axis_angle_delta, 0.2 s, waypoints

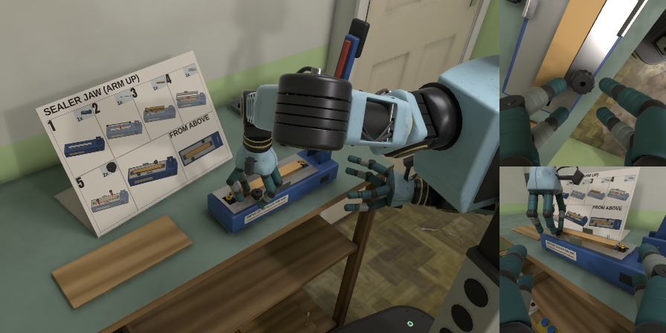R 205 196 93, 56 83 -1, 83 -56 1, 112, tips 19 -66 131, 19 66 131, -19 66 131, -19 -66 131. L 250 420 89, 0 1 -100, -71 -70 0, 33, tips 19 24 131, 19 -25 131, -19 -24 131, -19 24 131. Base. Camera -430 750 757, 71 -33 -62, -39 -92 4

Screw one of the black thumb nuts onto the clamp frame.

right position: 0.0 0.0 0.0; rotation: -0.59 -0.80 0.02 0.1; thumb: 0.0 0.0 0.0; index: 0.0 0.0 0.0; middle: 0.0 0.0 0.0; ring: 0.0 0.0 0.0
left position: -0.5 -0.7 -0.1; rotation: 0.00 -0.02 1.00 26.5; gripper: 3.2; thumb: 0.0 0.0 0.0; index: 0.0 0.0 0.0; middle: 0.0 0.0 0.0; ring: 0.0 0.0 0.0
base: 0.0 0.0 0.0
